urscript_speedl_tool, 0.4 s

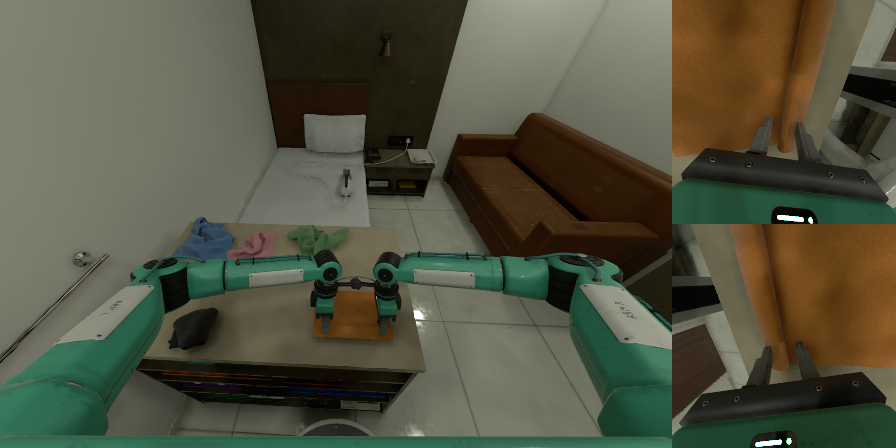R 140 696 299, -1 94 -35, 4 35 93, 34. L -31 696 305, -2 93 -36, -4 -36 -93, 34. Base. Head 0 42. Camera 1519, 0 67 74, 100 0 0

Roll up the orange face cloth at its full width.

speedl(in_tool([0.000, 0.004, -0.006, -0.60, 0.00, 0.00]), a=5) # right
rq_move(175) # right
speedl(in_tool([0.000, -0.005, -0.007, 0.61, 0.00, 0.00]), a=5) # left
rq_move(175) # left
set_base([0.000, 0.000, 0.000])
set_head([0.00, 0.00])
